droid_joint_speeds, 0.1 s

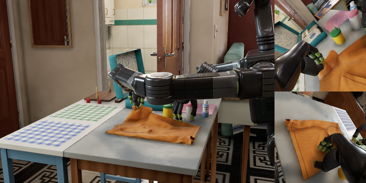R joints 83 31 -80 137 -131 82 -120, 357 0 52, 0 0 -100, 73 68 1, 39, tips 15 20 124, 21 74 126, 4 73 125, -13 75 122, -28 77 109. L joints 96 22 -86 65 127 -63 -61, 580 -7 88, -2 -21 -98, 7 97 -21, 1, tips 15 -42 122, 21 -57 124, 4 -58 125, -13 -55 122, -27 -57 109. Torso joints 180. Base. Camera 73 1262 460, 37 -90 -22, -93 -37 -2

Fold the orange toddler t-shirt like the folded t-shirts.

[0.07, -0.10, 0.04, -0.08, 0.15, -0.09, -0.19, 0.51, 0.000, -0.013, 0.000, 0.000, 0.014, 0.001, 0.000, 0.013, 0.000, 0.000, 0.011, 0.000, 0.000, 0.010, 0.001, -0.01, 0.29, -0.02, 0.28, 0.04, 0.21, 0.10, 1.00, 0.000, 0.000, 0.000, 0.000, 0.000, 0.000, 0.000, 0.000, 0.000, 0.000, 0.000, 0.000, 0.000, 0.000, 0.000, -0.005, 0.000, 0.000, 0.00]
